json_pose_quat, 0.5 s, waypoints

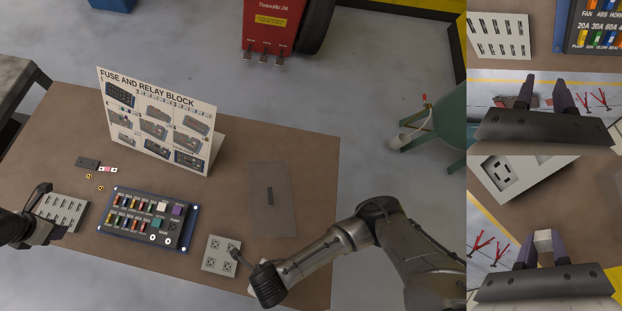R 104 -73 889, 0 0 -100, 76 -65 0, 27. L 344 477 1005, 0 0 -100, -54 -84 0, 35. Base. Head -11 69. Camera 215 -11 1660, 36 -7 -93, -20 -98 0
{"right": {"position": [0.104, -0.073, 0.889], "rotation": [0.001, 0.908, 0.419, -0.001], "gripper": 0.027}, "left": {"position": [0.344, 0.477, 1.005], "rotation": [0.000, -0.960, 0.281, -0.002], "gripper": 0.035}, "base": [0.000, 0.000, 0.000], "head": [-0.197, 1.199]}

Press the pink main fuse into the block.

{"right": {"position": [0.160, -0.002, 0.940], "rotation": [0.000, 0.888, 0.460, -0.001], "gripper": 0.000}, "left": {"position": [0.451, 0.445, 0.957], "rotation": [0.002, -0.827, 0.562, 0.000], "gripper": 0.031}, "head": [-0.198, 1.199]}
